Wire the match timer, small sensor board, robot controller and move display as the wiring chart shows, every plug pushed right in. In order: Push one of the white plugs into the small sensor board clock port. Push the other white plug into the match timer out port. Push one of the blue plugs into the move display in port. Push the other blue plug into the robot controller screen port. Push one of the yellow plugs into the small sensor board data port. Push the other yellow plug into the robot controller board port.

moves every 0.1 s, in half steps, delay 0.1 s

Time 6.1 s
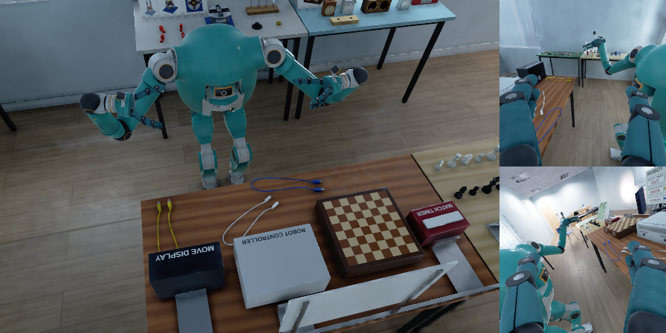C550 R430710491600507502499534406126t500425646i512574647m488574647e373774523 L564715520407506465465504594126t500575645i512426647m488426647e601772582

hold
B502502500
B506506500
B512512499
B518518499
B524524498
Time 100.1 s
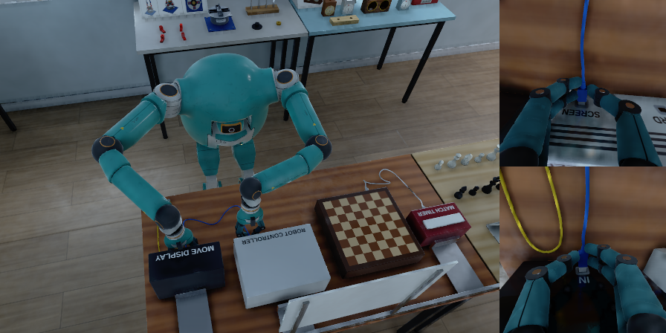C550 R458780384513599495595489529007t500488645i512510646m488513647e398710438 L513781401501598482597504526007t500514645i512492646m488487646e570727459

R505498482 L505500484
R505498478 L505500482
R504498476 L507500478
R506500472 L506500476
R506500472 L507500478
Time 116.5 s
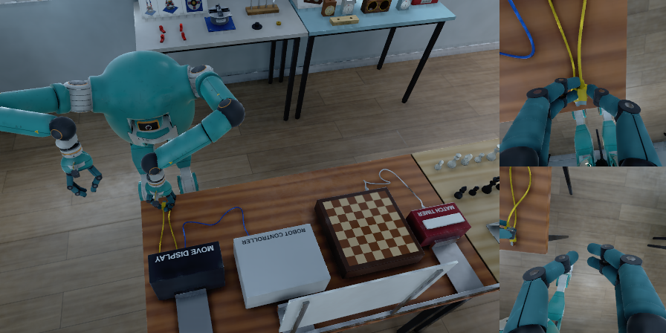C550 R381745425509596473407499463010t500486645i512514646m488513646e304688454 L437775428499599489400500509007t500513645i512489645m488487646e501693471

R600538528506502494500t500502500i500498500m500498500 L591458474471558488500
R602538528510504499500t500496502i500503501m500504501e601492447 L595462474475558484500
R602538528514504505500i500505502 L598464472481558481500e562488560
R600538526519504509500m500504501 L598466472486558477500
R596540524523506511500 L596468470494558474500
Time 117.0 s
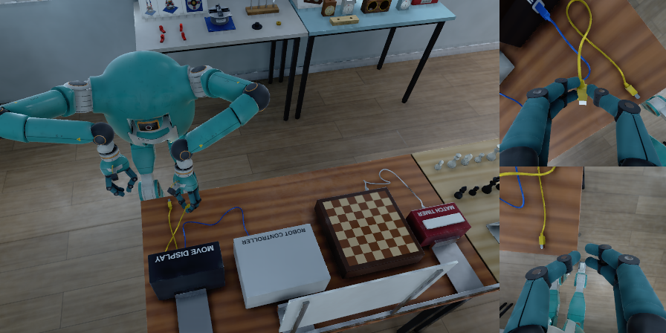C550 R405754432510597480406503466008t500487645i512512646m488512646e326687442 L460765421500595469417517553007t500513645i512489645m488487646e517691484

R590542522523506513500 L596474470500558472500
R581540521521504515500 L590476472502554472500
R571538519519502513500 L579480477502550474500
R555534515514502507500 L563484482501544478500e511496517
R539528510508502503500 L547486485499538480500
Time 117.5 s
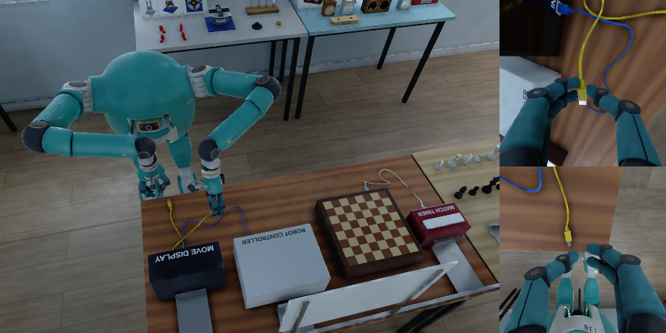C550 R430766438497600501405497470010t500486645i512513646m488513646e360696435 L487757413506594466463534587007t500513645i512489645m488487646e525691494

R520520505504502502500 L529490490497526486500
R510512501502502502500 L518496495497516492500
R504506500 L508498497498508496500
hold
hold
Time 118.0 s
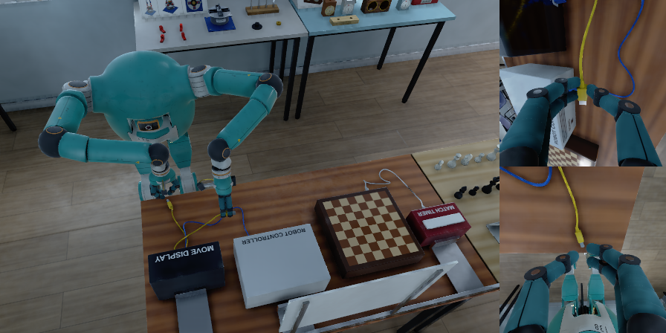C550 R434770439495600505404497471010t500486645i512513646m488513646e364698435 L493755412508593463482538591007t500513645i512489645m488487646e527691496

hold
hold
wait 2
R502514494500490500500
R501528490502482500500
R503542486502474500500e512526495
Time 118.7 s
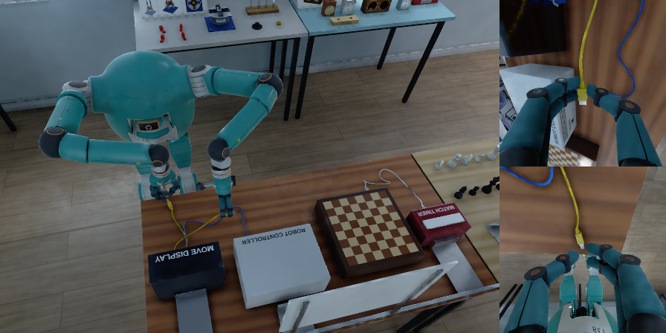C550 R434772438495600504406497467010t500486645i512513646m488513646e364699435 L493755412508593463482538591007t500513645i512489645m488487646e527691496

R503548482502470500500e512526495
R501546486500476500500 L500500500
R501538492500486500500
R500528496502494496500
R500522500505498490500
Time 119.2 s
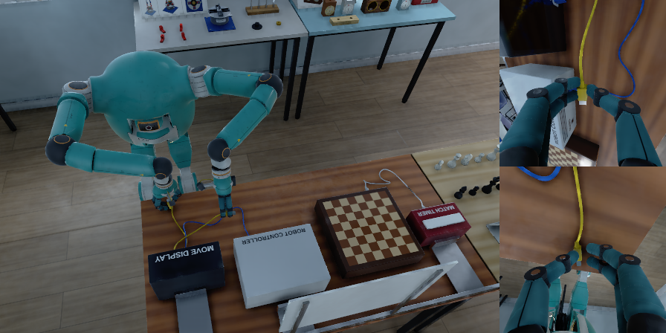C550 R435783435495600505414498449010t500486645i512513646m488513646e366707433 L493755412508593463482538591007t500513645i512489645m488487646e527691496

R502514502513500479500
R504512504518500471500
R506512506520500469500t500498501
R508510505516500475500t500497501
R510510507
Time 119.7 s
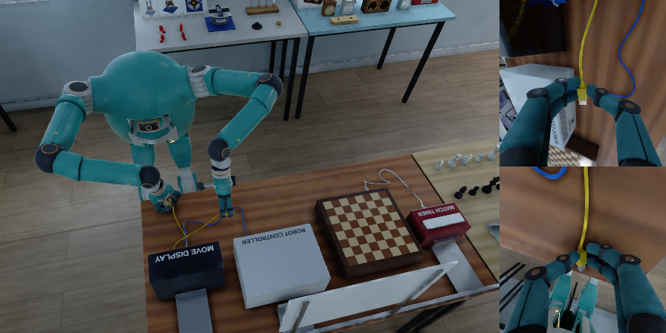C550 R437786436517597518417524450011t500485645i512513646m488513646e354714431 L493756411508593463482538591007t500513645i512489645m488487646e527691496

R513510509498500504500t500498501
R515508511489500519500t500500501
R515506509484500527500i500501501
R512506507484500527500t500502500e571470515
R510506503485500523500e555480515
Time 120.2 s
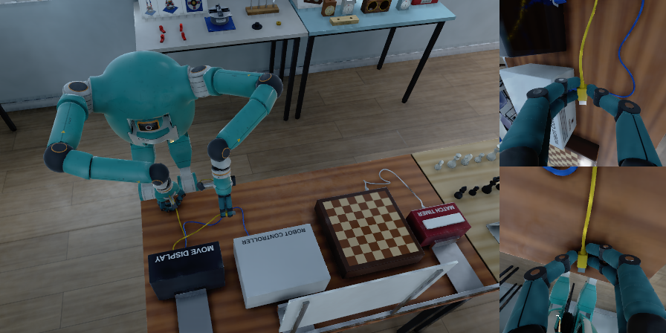C550 R440787438505599511415510449012t500484646i512513645m488514647e363712432 L493755412508593463482538591007t500513645i512489645m488487646e527691496

Rt500501499i500502502e535490510
hold
hold
hold
Rt500501500
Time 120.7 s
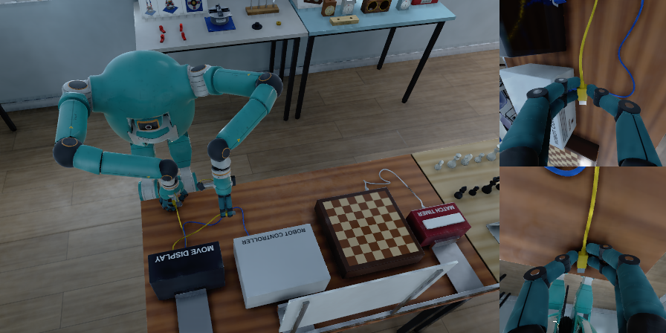C550 R440787438497600506414501449012t500485646i512513646m488514647e371709434 L493756412508593463482538591007t500513645i512489645m488487646e526691495

Ri500497501m500496500
Ri500496501m500495500
Rm500499500
Ri500495500m500501500
Rt500504499i500497499m500496499
Rt500511495i500492496m500490496
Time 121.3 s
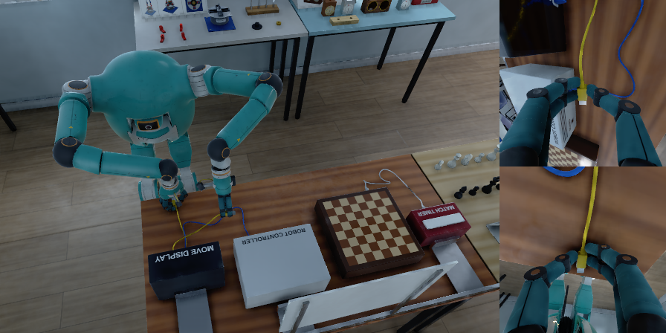C550 R440787438497600506414500449011t500484646i512511647m488513647e371709434 L492755412508593463482538591007t500513645i512489645m488487646e526691495

Rt500518492i500487494m500484494
Rt500520491i500485494m500484493
Rt500519491m500484493
hold
hold
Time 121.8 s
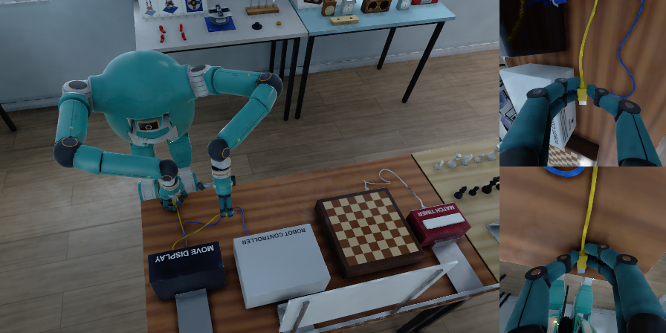C550 R440787438497600506414501449007t500487645i512510646m488512647e371709434 L493755412508593463482538591007t500513645i512489645m488487646e527691496

hold
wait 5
R500496500 L500498504502508498500
R500484500500496500500 L501492512504516494500
R498462498498482498500 L502482528505528490500
R496442496498468496500 L503472544507540486500
